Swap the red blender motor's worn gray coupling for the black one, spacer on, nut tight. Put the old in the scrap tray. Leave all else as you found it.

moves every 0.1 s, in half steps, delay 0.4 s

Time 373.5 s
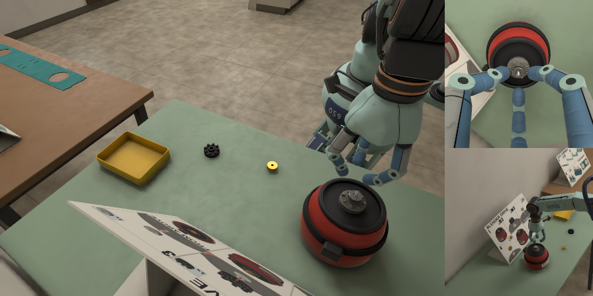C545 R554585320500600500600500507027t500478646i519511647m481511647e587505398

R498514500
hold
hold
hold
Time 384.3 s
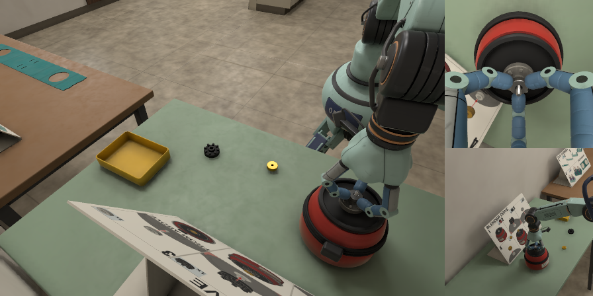C545 R556601317500600500599500485017t500483632i515508632m485508632e586509393

R500494500
hold
R500498500
R500498500
hold
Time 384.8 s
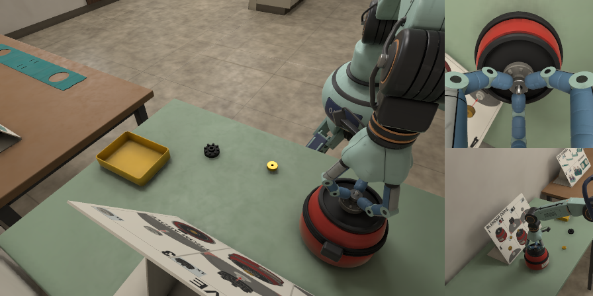C545 R556600317500600500599500485017t500483632i515508632m485508632e586509393

hold
hold
R500498500
R500494500
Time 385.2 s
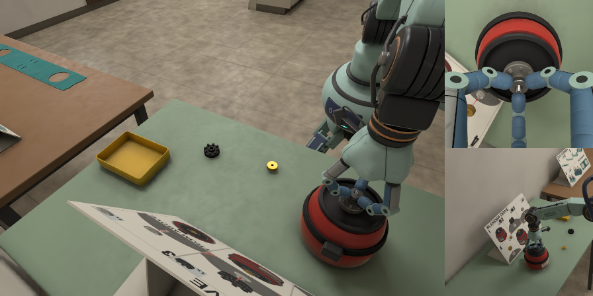C545 R556600317500600500599500485017t500483632i515508632m485508632e586509393

R500490500
R500484498
R500478498
R500476500
R500472500
R498466500
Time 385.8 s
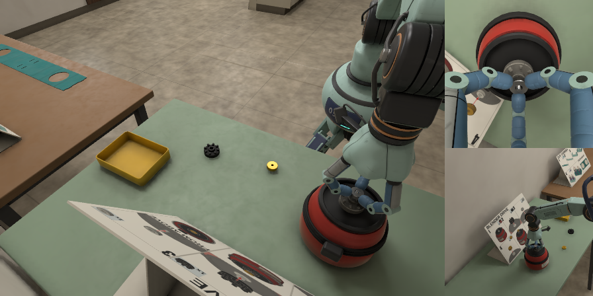C545 R556598317500600500599500485017t500483632i515508632m485508632e586508394

R496462502
R491464507
R479472514
R470482521
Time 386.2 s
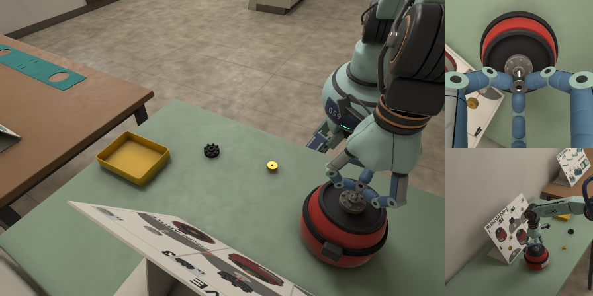C545 R556593317500600500599500485017t500483632i515508632m485508632e587507395

R462494526
R456502528
R455506530
R453506532
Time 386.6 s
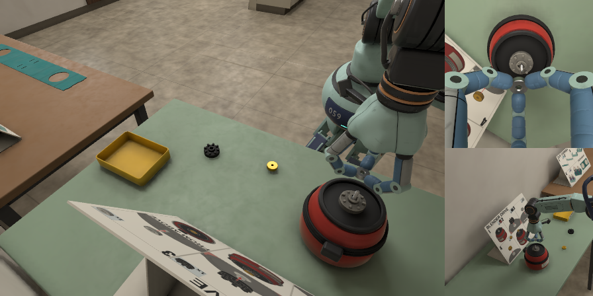C545 R553586318500600500599500485017t500483632i515508632m485508632e587506397

R451506533502502502500
R451508533
R451508535
R449508537i497498498m504497497
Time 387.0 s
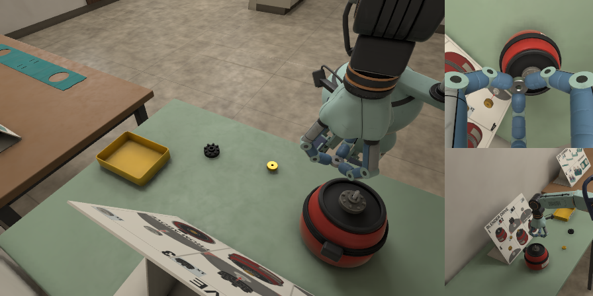C545 R543585325500600499599500485017t500483632i515508632m485508632e583505401

R447508537500502500500
R447510535
R451516533
R457524532
